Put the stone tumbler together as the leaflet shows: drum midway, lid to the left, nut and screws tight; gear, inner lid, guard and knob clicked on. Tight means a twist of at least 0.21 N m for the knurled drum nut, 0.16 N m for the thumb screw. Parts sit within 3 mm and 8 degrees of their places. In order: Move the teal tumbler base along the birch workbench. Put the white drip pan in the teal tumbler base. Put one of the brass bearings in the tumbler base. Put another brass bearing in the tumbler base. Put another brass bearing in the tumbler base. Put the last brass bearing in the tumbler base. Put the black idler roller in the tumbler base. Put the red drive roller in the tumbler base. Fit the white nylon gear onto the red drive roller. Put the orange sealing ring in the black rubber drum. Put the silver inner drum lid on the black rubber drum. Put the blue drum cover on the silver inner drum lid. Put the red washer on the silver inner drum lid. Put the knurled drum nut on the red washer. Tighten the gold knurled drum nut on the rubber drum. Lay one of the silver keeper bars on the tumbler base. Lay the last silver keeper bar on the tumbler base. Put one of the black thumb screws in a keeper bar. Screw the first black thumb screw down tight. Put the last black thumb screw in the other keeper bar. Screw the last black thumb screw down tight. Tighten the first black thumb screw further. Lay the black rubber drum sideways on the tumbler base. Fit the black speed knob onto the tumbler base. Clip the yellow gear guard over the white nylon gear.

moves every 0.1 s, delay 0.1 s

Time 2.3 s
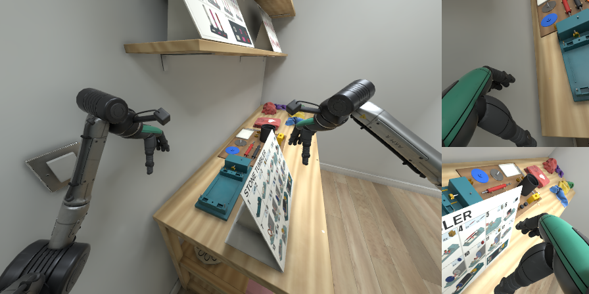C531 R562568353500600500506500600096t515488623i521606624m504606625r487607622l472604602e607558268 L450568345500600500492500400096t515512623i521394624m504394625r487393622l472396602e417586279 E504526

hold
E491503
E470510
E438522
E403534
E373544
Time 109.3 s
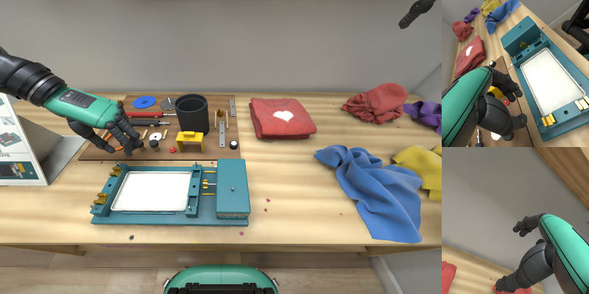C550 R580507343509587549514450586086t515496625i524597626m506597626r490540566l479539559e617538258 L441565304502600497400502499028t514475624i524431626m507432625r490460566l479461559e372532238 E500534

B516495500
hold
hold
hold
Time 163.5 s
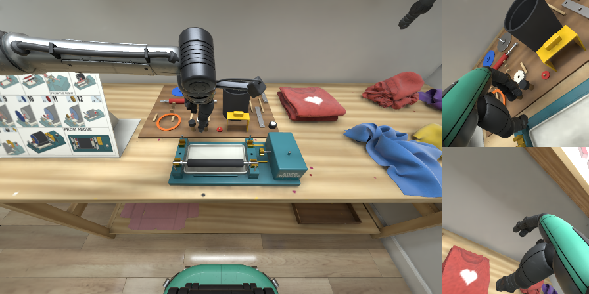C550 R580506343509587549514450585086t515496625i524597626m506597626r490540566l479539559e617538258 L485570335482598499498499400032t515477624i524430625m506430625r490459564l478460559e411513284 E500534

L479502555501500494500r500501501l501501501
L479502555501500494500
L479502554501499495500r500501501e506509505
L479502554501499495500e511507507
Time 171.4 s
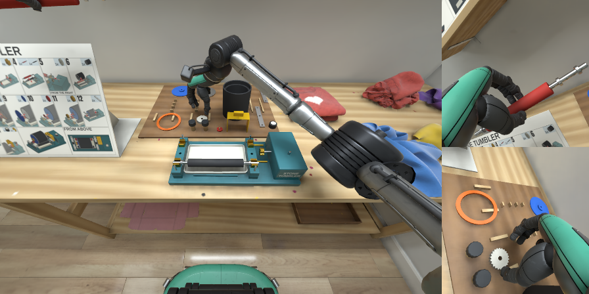C550 R480578361500600500429500571048t515515625i524578626m506578625r490540566l478539560e559552291 L417506344491587549515550415017t515470624i524438626m507437625r490457556l478458551e375517241 E500534

Re511482504
Re510481503
Lt500489497
hold
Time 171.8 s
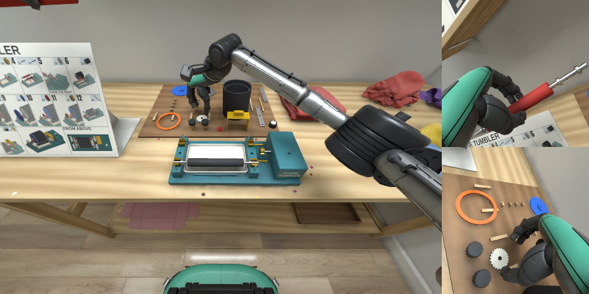C550 R480577361500600500429500571048t515515625i524578626m506578625r490540566l478539560e562545292 L417505343491587549515550415017t515470624i524438626m507437625r490457556l478458551e375517241 E500534

hold
hold
R500505499
R499510498
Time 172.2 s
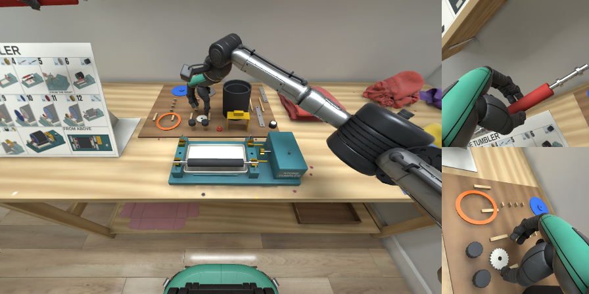C550 R480578361500600500429500571048t515515625i524578626m506578625r490540566l478539560e562545292 L417506343491587549515550415017t515470624i524438626m507437625r490457556l478458551e375517241 E500534

R499516498e501504499
R499518499500499499500
R500518500
R500516499
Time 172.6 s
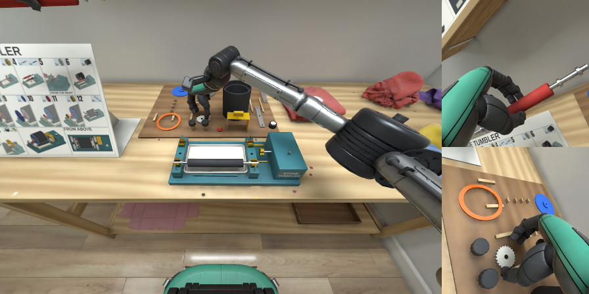C550 R479585361501600500428501570048t515515625i524578626m506578625r490540566l478539560e562548292 L417506344491587549515550415017t515470624i524438626m507437625r490457556l478458551e375517241 E500534

R501511500
R501507500t500504500i500496500m500497500
R500503500t500506500i500494500m500495500
R500502499i500494500m500495500
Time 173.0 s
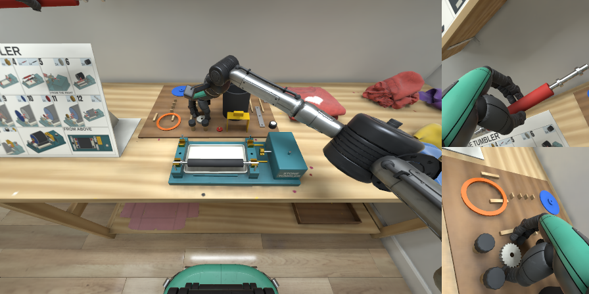C550 R480589361501600500428501570042t515518625i524575626m506576625r490540566l478539560e562549291 L417506344491587549515550415017t515470624i524438626m507437625r490457556l478458551e375517241 E500534

Rt500505500i500494500m500495500
Rt500505500i500493500m500495500
Rt500506500i500493500m500495500
Rt500502500i500493500m500499500
